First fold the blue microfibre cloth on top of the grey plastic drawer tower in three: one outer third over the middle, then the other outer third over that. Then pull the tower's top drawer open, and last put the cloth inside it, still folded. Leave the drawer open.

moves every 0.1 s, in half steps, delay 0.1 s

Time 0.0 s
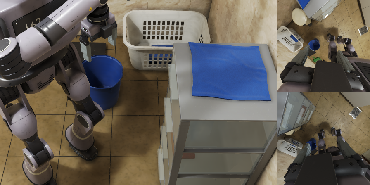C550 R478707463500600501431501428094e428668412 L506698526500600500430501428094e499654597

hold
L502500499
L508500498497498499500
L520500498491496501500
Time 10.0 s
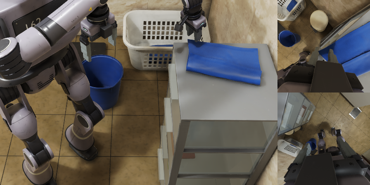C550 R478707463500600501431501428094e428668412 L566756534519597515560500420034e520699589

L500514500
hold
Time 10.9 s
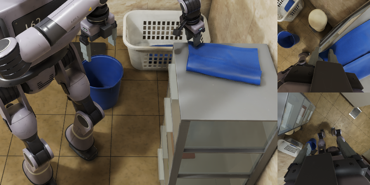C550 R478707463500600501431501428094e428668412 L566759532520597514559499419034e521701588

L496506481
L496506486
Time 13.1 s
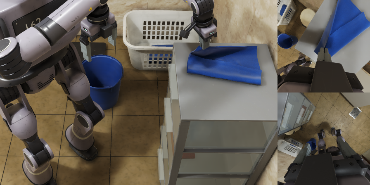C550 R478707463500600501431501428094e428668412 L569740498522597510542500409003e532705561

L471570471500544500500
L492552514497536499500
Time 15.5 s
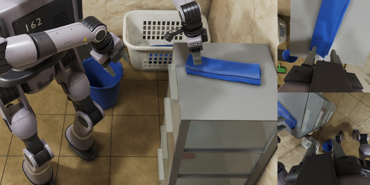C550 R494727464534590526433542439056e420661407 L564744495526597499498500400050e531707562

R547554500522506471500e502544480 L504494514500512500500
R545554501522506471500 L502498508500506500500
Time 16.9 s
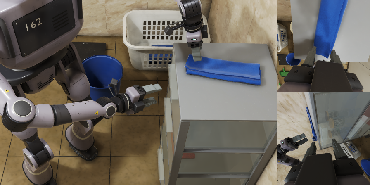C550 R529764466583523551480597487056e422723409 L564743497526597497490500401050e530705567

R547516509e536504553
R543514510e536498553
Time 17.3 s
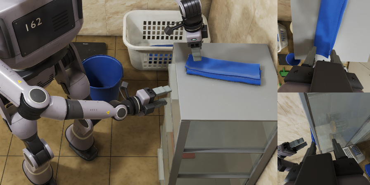C550 R539767468584520550483598490056e430724421 L564743497526597497490500401050e530705567

R519506505e517498529
Re508500514
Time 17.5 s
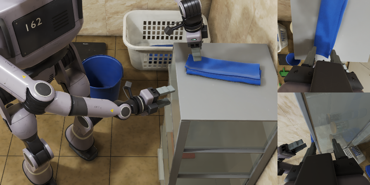C550 R542768469584520550482598490056e433724426 L564743497526597497490500401050e530705567

R502500499
hold
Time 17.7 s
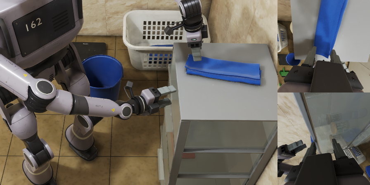C550 R542768469584520550482598490056e434723428 L564743497526597497490500401050e530705567

hold
R501500502500500500460
R501500502500500500460
R499500503500500500460
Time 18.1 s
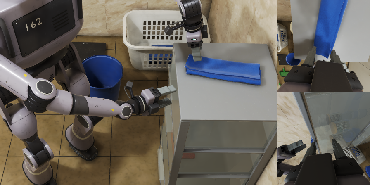C550 R542768469584520550482598490056e434723428 L564743497526597497490500401050e530705567

R499500503
R499500503
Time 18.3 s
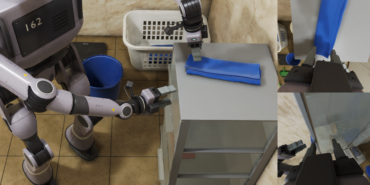C550 R542768469584520550482598490056e434723428 L564743497526597497490500401050e530705567

R500500504500500500471
hold
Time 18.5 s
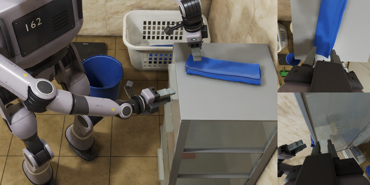C550 R542768469584520550482598490027e434723428 L564743497526597497490500401050e530705567

hold
hold
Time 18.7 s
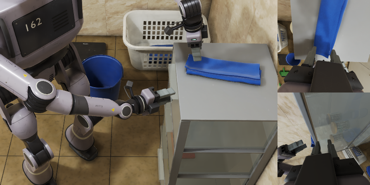C550 R542768469584520550483598491027e434724428 L564743497526597497490500401050e530705567

hold
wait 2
R490502503
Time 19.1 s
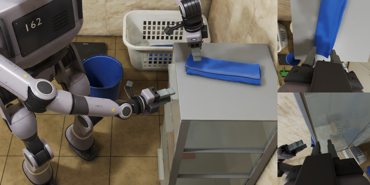C550 R542768469584520550483598491027e434724428 L564743497526597497490500401050e530705567

R477502504
R461502505
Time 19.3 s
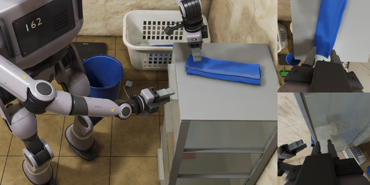C550 R541768469585520550483598491027e433724427 L564743497526597497490500401050e530705567

R445502505
R427502506
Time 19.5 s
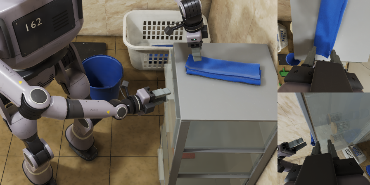C550 R537768469585520549483598491027e430726423 L564743497526597497490500401050e530705567

R411502506498496501500
R404502506
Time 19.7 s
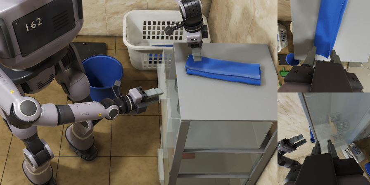C550 R529768469585520549482598491027e423730417 L564743497526597497490500401050e530705567

R405502508
R405500508
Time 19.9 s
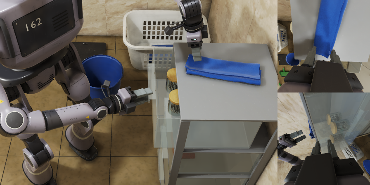C550 R519768469585520549482598491027e413736412 L564743497526597497490500401050e530705567

R403500509
R403500509
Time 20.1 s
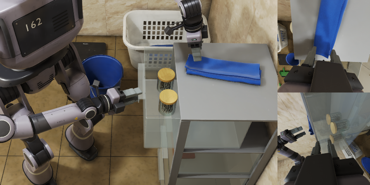C550 R509768468585520549482598490027e403742409 L564743497526597497490500401050e530705567

R404500510
R406500509
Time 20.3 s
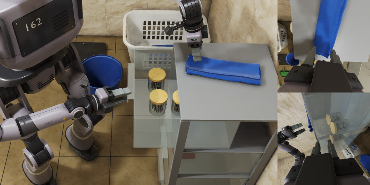C550 R499768468585521549482598490027e392746408 L564743497526597497490500401050e530705567

R406498509
R410498509
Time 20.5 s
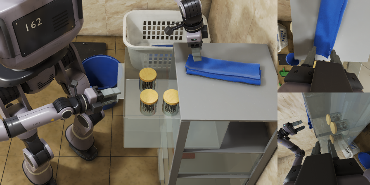C550 R490768468585521549482598490027e382748408 L564743497526597497490500401050e530705567

R420498510500496500500
R432498510
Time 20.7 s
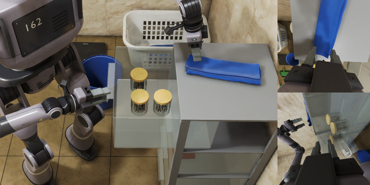C550 R481769468585521549482598490027e373749407 L564743497526597497490500401050e530705567

R443498510
R455496510
